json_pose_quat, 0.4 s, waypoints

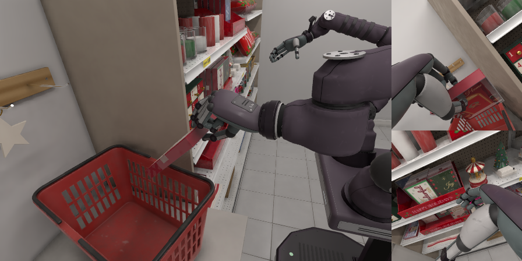R 369 -421 442, 30 76 -57, 90 -42 -9, 114, tips 15 -24 137, 21 109 141, 4 109 141, -13 110 136, -28 111 118. L 537 414 461, 73 -15 -67, -65 14 -74, 8, tips 16 -25 139, 15 -59 140, 7 -37 65, -9 -36 57, -23 -35 52. Camera 391 808 694, 33 -81 -49, -94 -33 -8
{"right": {"position": [0.369, -0.421, 0.442], "rotation": [0.280, -0.759, -0.459, -0.368], "gripper": 0.114, "thumb": [0.015, -0.024, 0.137], "index": [0.021, 0.109, 0.141], "middle": [0.004, 0.109, 0.141], "ring": [-0.013, 0.110, 0.136], "little": [-0.028, 0.111, 0.118]}, "left": {"position": [0.537, 0.414, 0.461], "rotation": [0.259, -0.575, 0.710, -0.315], "gripper": 0.008, "thumb": [0.016, -0.025, 0.139], "index": [0.015, -0.059, 0.140], "middle": [0.007, -0.037, 0.065], "ring": [-0.009, -0.036, 0.057], "little": [-0.023, -0.035, 0.052]}}

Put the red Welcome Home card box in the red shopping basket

{"right": {"rotation": [0.281, -0.759, -0.459, -0.368]}, "left": {"position": [0.622, 0.491, 0.466], "rotation": [0.233, -0.567, 0.731, -0.300], "gripper": 0.000, "thumb": [0.018, -0.058, 0.126], "index": [0.020, -0.025, 0.122], "middle": [0.007, -0.038, 0.065]}}
